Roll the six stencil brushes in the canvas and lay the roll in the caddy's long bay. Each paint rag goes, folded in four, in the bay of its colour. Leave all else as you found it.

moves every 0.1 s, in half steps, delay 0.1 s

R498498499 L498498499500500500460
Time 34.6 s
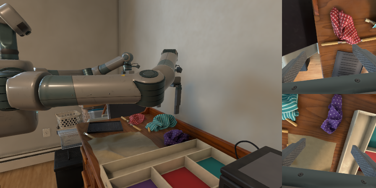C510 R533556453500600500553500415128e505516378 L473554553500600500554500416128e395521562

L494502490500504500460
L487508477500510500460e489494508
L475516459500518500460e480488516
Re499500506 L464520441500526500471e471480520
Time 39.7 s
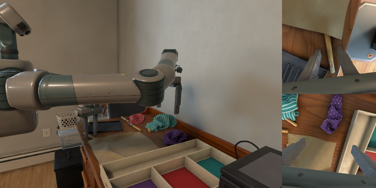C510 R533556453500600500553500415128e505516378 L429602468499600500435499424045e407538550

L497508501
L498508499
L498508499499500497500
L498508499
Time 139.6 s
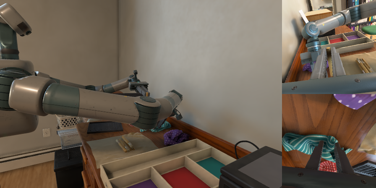C510 R524594493470583547415500447031e503537385 L507544494538528412408500461012e399551554

R520438452495500497500 L445512479539496517500
R523450442493500496500 L446516470540498518500
R527456435491500495500 L447520459541498520500
R527462430489500494500 L449530447541498520500
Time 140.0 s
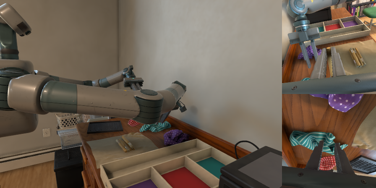C510 R528584484472585544415500447031e504530379 L498547489536552422409500458012e395541560

R527462426490500492500 L451538436541496520500
R526464423490498492500 L455546423541496520500
R526466419489498494500 L459550416541496520500e552440467
R527470414489500494500 L462556411541498520500e565444451
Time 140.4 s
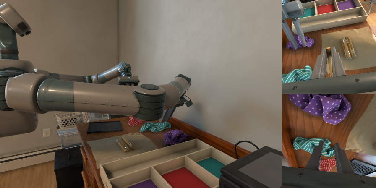C510 R533578472475588540415501447031e505526372 L490553479530572437410500456012e398533559

R526470411489500494500 L465560410541498520500e572448439
R525474409489500494500 L468566409541496520500e582458422
R526478407489500494500 L476570411540496519500e586462410
R528480403489500494500 L480570416538496518500
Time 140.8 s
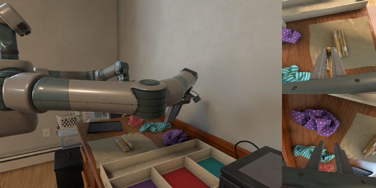C510 R538573456479592534415500447031e505522363 L484564463521589459411500454012e411523549

R528482399489500494500 L484570421538498518500
R528484395488500493500e491480450 L489572424534498517500
R529488393488500493500e490482451 L497576426532498517500
R528492399489500494500e490488456 L504574431526498514500
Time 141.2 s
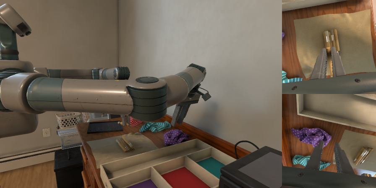C510 R545570435483595527415500447031e502518350 L482580446509598484412500452012e429518524

R527496410491500495500e491496463 L508570440523500513500
R522496427493500496500e494494474 L509556455518500508500
R515494447495500497500 L506540469513500505500
R505496471 L502520483
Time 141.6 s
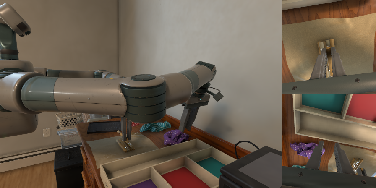C510 R550569419486596523415500447031e501516343 L483592435500600498412500452012e436521506

hold
hold
hold
hold
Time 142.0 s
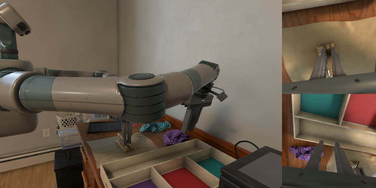C510 R550569417486597522415500447031e500516342 L484594434500600500412500452012e436522505

hold
hold
R496496503
hold
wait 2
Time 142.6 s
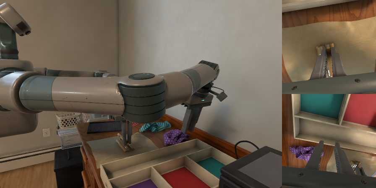C510 R550569417486597522415500447031e500516342 L484594434500600500412500452012e437522505

L498502499
L498506499
L498512499
L496516500
L496518500
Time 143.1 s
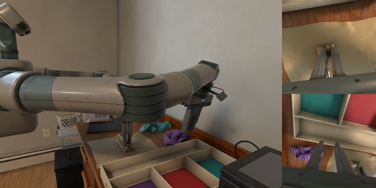C510 R550569417486597522415500447031e500516342 L484596433500600500412500452012e437523504

L496516498
L498512499
L499508497
L498504499
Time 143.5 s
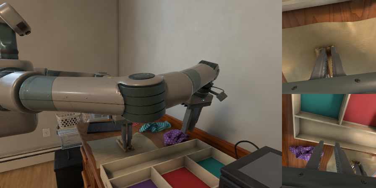C510 R550569417486597522415500447031e500516342 L484599433500600500412500452012e437525504

hold
hold
hold
L497498501500500500514
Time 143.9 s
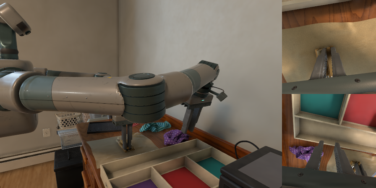C510 R550569417486597522415500447031e500516342 L484599433500600500412500452012e437525504

L497498501500500500505
hold
hold
hold
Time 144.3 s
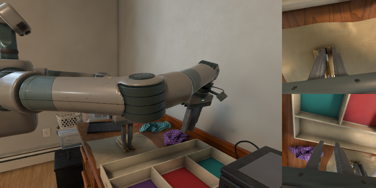C510 R550569417486597522415500447031e500516342 L484599433500600500412500452017e437525504

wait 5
L498486499
L498474499
L498464499
L496464498
L496474498
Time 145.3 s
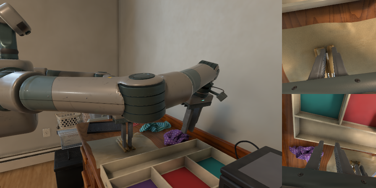C510 R550569417486597522415500447031e500516342 L484595433500600500412500452017e437522504

hold
hold
hold
R497498501499494497496 L496494511500492500509
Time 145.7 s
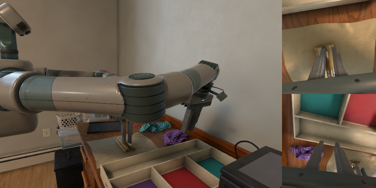C510 R550569417486597522415500447031e500516342 L484593433500600500412500452017e437521504

R495498502500486496500 L495490522500486500500
R491500504499478493500 L495484538500476500500
R487502507498472492506 L495480550500470500500
R485504510498466492500 L495474559500464500500
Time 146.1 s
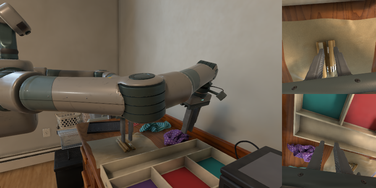C510 R549569417487597520422502437027e500516342 L484590438500600500419500441026e435520509

R484506512499462490500 L495472563500460500500
R482506513499460490500 L496474566500458500500e481480547
R480508512500460488500 L497478564502456501500
R479508514500458488500 L499482561502456501500
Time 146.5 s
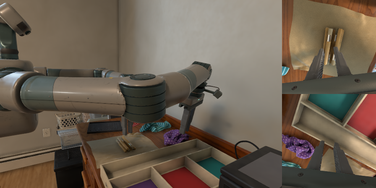C510 R547571419488598516438506422027e501517343 L483587449500600500435500424026e432518516

R478510515499460490500 L502486558500456500500
R477510517497460489500 L504490555500458500500
R476512519497460489500 L506494556500458500500
R475514521499458490500 L506496551500458500500
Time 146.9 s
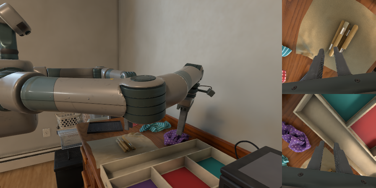C510 R543573423492599512464508407027e501518344 L484584461500600500461500408026e428516525

R473516520498458492500 L508498548500456500500
R472518521497458494500 L509500546500456500500
R470520522496460495500 L512502545500456500500
R467520523496460495500 L512504545500458500500
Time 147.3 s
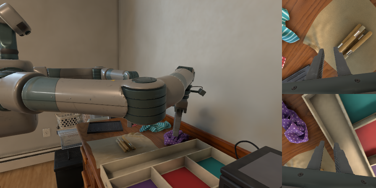C510 R538577426494599508490508401027e502519347 L486584469500600500489500401026e426516529

R464522524495458493500 L513504546500458500500e493502512
R462524527495458493500 L514506544501458498500e494498511
R461528529497458494500e505508523 L515508543501456498500
R461530529496460495500e506504526 L516510541500456500500
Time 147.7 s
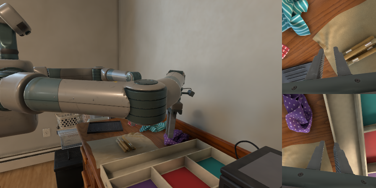C510 R532582431497600504517504402027e502521350 L489586477500600500516500401026e424516532

R460532531496460495500e505508528 L519512540500458500500
R460532531496462495500 L519516536500462500500
R464528528497466494500 L517516532501466498500
R471522520497474496500 L512514525501472498500
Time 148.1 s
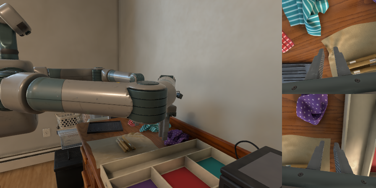C510 R526588437499600501541501409027e503522354 L493589484499600500540500408026e424518533

R481514514499482497500 L509508516501480498500
R489506508 L504504509
R494502503500496500500 L501500503500496500500
hold
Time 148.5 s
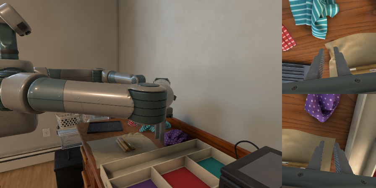C510 R523590438500600500548500412027e503523355 L494590486500600500548500412026e423519533

hold
hold
R502506501 L502508501501492498500
R504516500 L506518501501484498500
R505528498 L511530501500474500500
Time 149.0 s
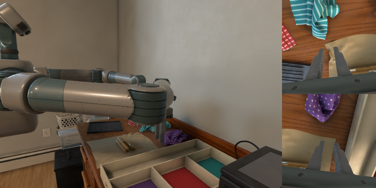C510 R524592438500600500548500412027e504524356 L495592486500600500552500415026e424520532

R505538498 L512536502498468499500
R504542497 L509542500498468499500
R501542498 L504544502500474500500
R498534499 L500538500500484500500
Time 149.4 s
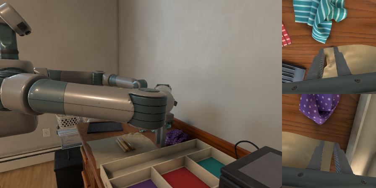C510 R525599438500600500548500412027e503527356 L497599487499600500568500426026e425525531

R498528499 L498528499
R498514499
L497506501
L497500501501500498500
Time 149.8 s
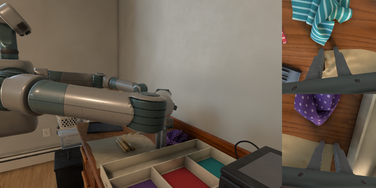C510 R525603438500600500548500412027e503529356 L497603486499600500570500428026e425527530

hold
L497498501
hold
R497500501
L497500501
R497502501 L497502501
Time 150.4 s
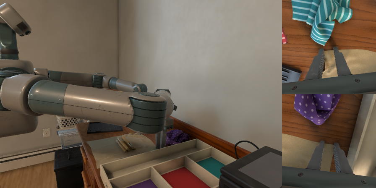C510 R525603438500600500548500412027e503529356 L497603487500600500570500429026e425527530

hold
R498502499 L497502501
hold
hold
hold
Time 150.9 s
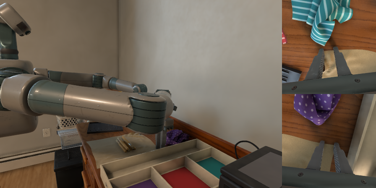C510 R525603438500600500548500412027e503530356 L497604487500600500570500429026e425528530

hold
R497502501500500500497 L498502499500500500497
R496500503 L498502499500500500496
R495500504500500500497 L499502497
L501500498500500500497
R495502504500500500497
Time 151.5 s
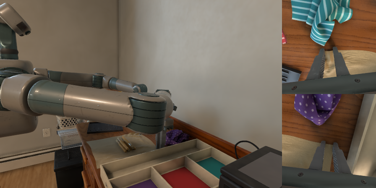C510 R525603438500600500548500412021e503530356 L498604486500600500570500429019e425528530

R495500504 L499502497500500500497
R495500504500500500497 L499500497
R495500504 L499500497500500500497
R495500504500500500497
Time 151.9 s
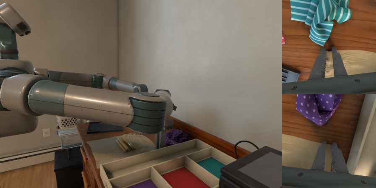C510 R524603439500600500548500412016e503530356 L498604486500600500570500429016e425528530

R494500506 L501502498500500500497
R494500506500500500497
L501500498500500500497
R495500504501500498497
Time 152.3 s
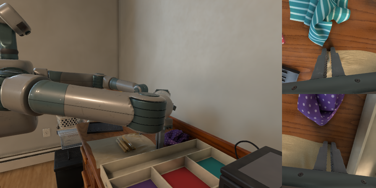C510 R524603440500600500548500412010e503530357 L498604486500600500570500429010e426528529

R495500504 L499500497500500500497
R495500504500500500497
hold
hold
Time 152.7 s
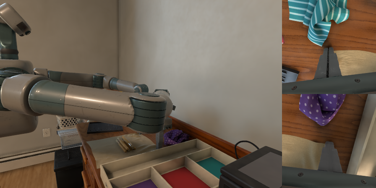C510 R524603440500600500548500412000e503530358 L499604485500600500570500429002e426528528

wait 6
R498500499
R499500497
R501500494
R502500492
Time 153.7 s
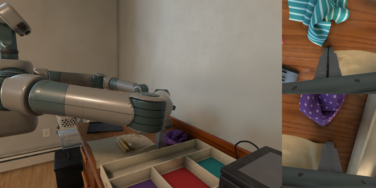C510 R524603440500600500548500412000e503530357 L499604485500600500570500429002e426528528

R503500490
R503502490
R505500491
R503500490
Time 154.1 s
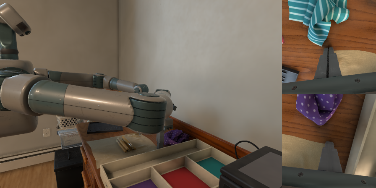C510 R524603439500600500548500412000e503530356 L499604485500600500570500429002e426528528

R502500492
hold
hold
hold
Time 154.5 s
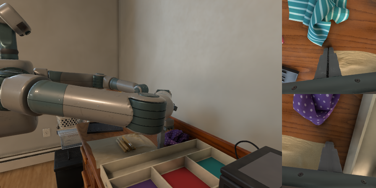C510 R525603438500600501548501412000e503530355 L499604485500600500570500429002e426528528

R496494503
R496492503499500497500
R496490503
R497494501498500499500
R497496501
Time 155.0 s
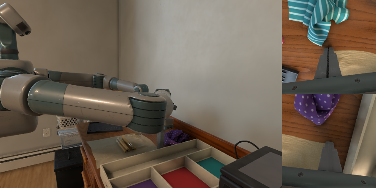C510 R525602438501600500548500412000e503529355 L499604485500600500570500429002e426528528

hold
hold
R497498501500500500528
hold
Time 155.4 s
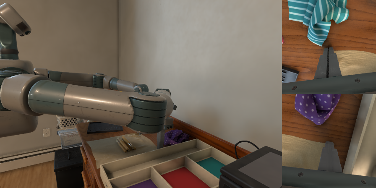C510 R525602438500600500548499412002e503529356 L499604485500600500570500429002e426528528

hold
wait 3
R495502504
R492504507
hold
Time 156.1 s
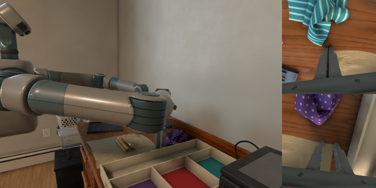C510 R524603438500600500548500412028e503530356 L499604485500600500570500429002e426528528

R495500502501500498500
R497498501
hold
hold
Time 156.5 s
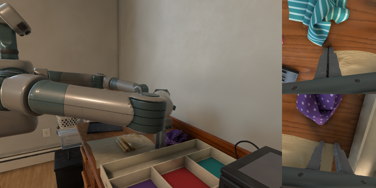C510 R524603439501600500548500412028e503530356 L499604485500600500570500429002e426528528

R497500501
R497504501
R497506501
R497508501
hold
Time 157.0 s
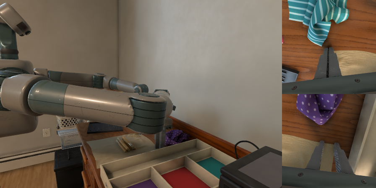C510 R524603439501600500548500412028e503530356 L499604485500600500570500429002e426528528

hold
R498506499
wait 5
R497504501500500500490
R497506501500500500490
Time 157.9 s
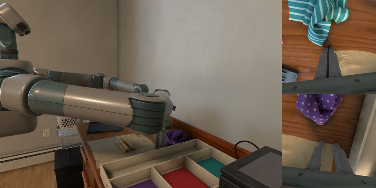C510 R524603439501600500548500412019e503530356 L499604485500600500570500429002e426528528

R496506503498500499491
R496506503498500499491
R497504501498500499495
R497506501500500500495
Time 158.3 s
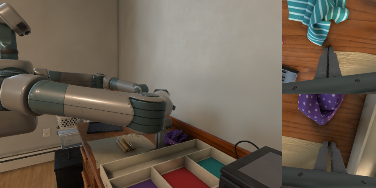C510 R524603440501600500548500412002e503530357 L499604485500600499570500429002e426528528

R497506501
hold
R497506501
R497506501
R496506503
hold
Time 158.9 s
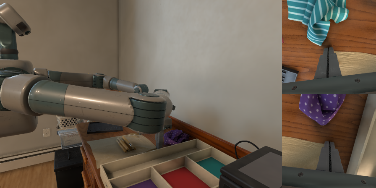C510 R523604440501600500548500412002e503530357 L499604485500600500570500429002e426528528

hold
hold
R493498501 L496496503501506498500
R488488500 L495492502501514498500
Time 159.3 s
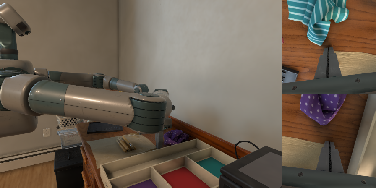C510 R523603440501600500548500412002e503530358 L499604485500600500569500428002e426528529

R485476499 L493482501500522500500
R483462498 L489474496500530500500
R481456494 L485468494500532500500
R477452492503500499500 L482464492501532498500
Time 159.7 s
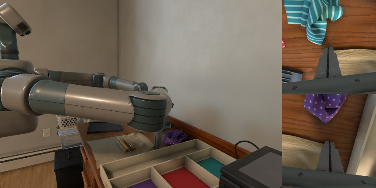C510 R521599440501600500548500412002e503529357 L498601485500600500558500419002e425527529

R474450488504500497500 L480458491501520498500
R475448484504500497500 L477452487500510496500
R471452482504500497500 L472450485500502496500
R468458483504500497500 L467450484500502496500
